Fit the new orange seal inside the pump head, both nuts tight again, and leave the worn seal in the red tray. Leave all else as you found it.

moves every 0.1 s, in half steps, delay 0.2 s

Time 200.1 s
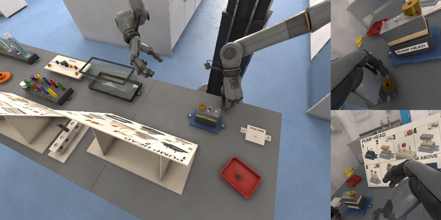C557 R478611372576555466458501409062t517507624i527586624m506586624r487540566e449517467 L549652351500600500486500599011t517472623i525435624m506456566r487459558e624560377

L500462500
L500464500
L500474500
hold
Lt501489498i499510497r500499499
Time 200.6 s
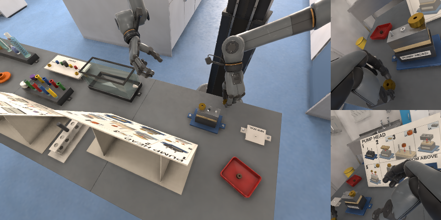C557 R478611372576555466458501409062t517507624i527586624m506586624r487540566e449517467 L549645351500600500486500599011t517472623i525435624m506455564r487458557e627559377

Lt501491498i499508498
hold
L498494498500496500500e500498494
L496480496500490500500
L493460492500484500500
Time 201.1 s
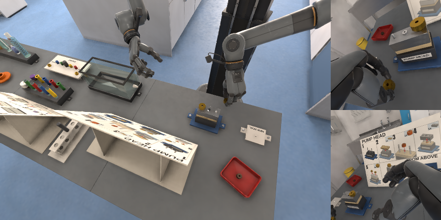C557 R478611372576555466458501409062t517507624i527586624m506586624r487540566e449517467 L549644351500600500486500599011t516472623i525435625m506455564r486457556e628558378

L489438489500474500500
L483426481500466500500i499510497
L474428472500462500500t503488497i499512496
L465438460500460500500t503486496i499514495e442512500
L457456451500460498500t503483495i498516494e427510489
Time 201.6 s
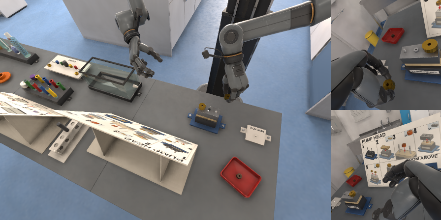C557 R478611372576555466458501409062t517507624i527586624m506586624r487540566e449517467 L547631348500600500467500594011t516472623i525435625m506455564r486457556e626559380

L454474447500462498500t504481494i499518493
L459492451500462498500t504479493i498520492
L467502460500466500500
L476504474500474500500
L485502483498484500500t505480494
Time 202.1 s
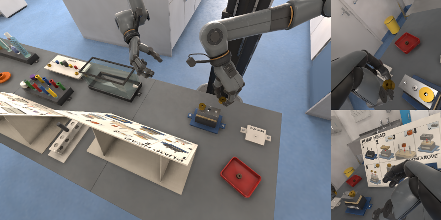C557 R478611372576555466458502409062t517507624i527586624m506586624r487540566e449517467 L537621336500600500435500576009t516471623i525436624m506455564r486457556e607562378

Lt505482494i498518493
Lt505488497i499512496m500500499
Lt505493499i499508498
Li499508498
L500502500
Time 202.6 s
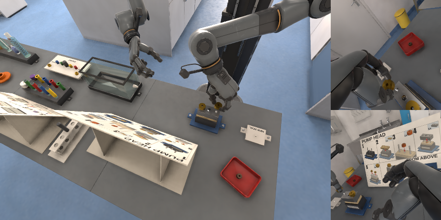C557 R478611372576555466458502409062t517507624i527586624m506586624r487540566e449517467 L533622332500600500426500567010t516471623i525436624m506455563r486457556e599561377

L500506500t501491498
L498510498500500498500
L498516498502500496500
L498518498502500496500
L500518500
